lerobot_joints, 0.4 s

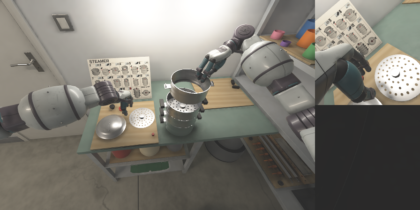R joints 73 47 -33 77 124 -104 -77, 678 -310 311, -13 41 -90, -30 85 43, 0, tips 21 49 153, 34 66 154, 8 69 154. L joints 89 46 -87 110 40 -61 59, 713 99 106, 0 0 -100, -97 26 0, 48, tips 21 -24 154, 33 -92 155, 9 -92 154. Torso joints 496. Base. Head -8 47. Camera 185 -11 683, 67 -9 -73, -14 -99 0
{"right_j1.pos": 73.1, "right_j2.pos": 47.4, "right_j3.pos": -33.0, "right_j4.pos": 77.3, "right_j5.pos": 123.7, "right_j6.pos": -104.2, "right_j7.pos": -77.3, "right_grip.pos": 0, "right_thumb_x.pos": 20.7, "right_thumb_y.pos": 48.7, "right_thumb_z.pos": 153.0, "right_index_x.pos": 34.0, "right_index_y.pos": 65.7, "right_index_z.pos": 154.5, "right_middle_x.pos": 8.2, "right_middle_y.pos": 69.1, "right_middle_z.pos": 154.5, "left_j1.pos": 88.6, "left_j2.pos": 45.8, "left_j3.pos": -86.5, "left_j4.pos": 109.6, "left_j5.pos": 40.0, "left_j6.pos": -61.4, "left_j7.pos": 59.2, "left_grip.pos": 40, "left_thumb_x.pos": 21.2, "left_thumb_y.pos": -24.1, "left_thumb_z.pos": 153.6, "left_index_x.pos": 33.5, "left_index_y.pos": -91.8, "left_index_z.pos": 154.8, "left_middle_x.pos": 8.9, "left_middle_y.pos": -92.1, "left_middle_z.pos": 154.5, "t1.pos": 496.2, "forward.pos": 0.0, "left.pos": 0.0, "turn_left.pos": 0.0, "pan.pos": -8.0, "tilt.pos": 47.0}

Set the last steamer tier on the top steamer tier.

{"right_j1.pos": 74.1, "right_j2.pos": 45.9, "right_j3.pos": -36.5, "right_j4.pos": 76.4, "right_j5.pos": 124.6, "right_j6.pos": -106.9, "right_j7.pos": -80.4, "right_grip.pos": 0, "right_thumb_x.pos": 26.3, "right_thumb_y.pos": 78.1, "right_thumb_z.pos": 140.9, "right_index_x.pos": 29.9, "right_index_y.pos": 51.7, "right_index_z.pos": 148.9, "right_middle_x.pos": 7.2, "right_middle_y.pos": 52.9, "right_middle_z.pos": 145.4, "left_j1.pos": 88.5, "left_j2.pos": 45.8, "left_j3.pos": -86.6, "left_j4.pos": 109.6, "left_j5.pos": 40.0, "left_j6.pos": -61.2, "left_j7.pos": 59.2, "left_grip.pos": 40, "left_thumb_x.pos": 21.4, "left_thumb_y.pos": -23.8, "left_thumb_z.pos": 153.6, "left_index_x.pos": 33.4, "left_index_y.pos": -91.7, "left_index_z.pos": 154.7, "left_middle_x.pos": 8.9, "left_middle_y.pos": -92.2, "left_middle_z.pos": 154.5, "t1.pos": 496.6, "forward.pos": 0.2, "left.pos": -0.1, "turn_left.pos": 0.0, "pan.pos": -8.0, "tilt.pos": 47.0}
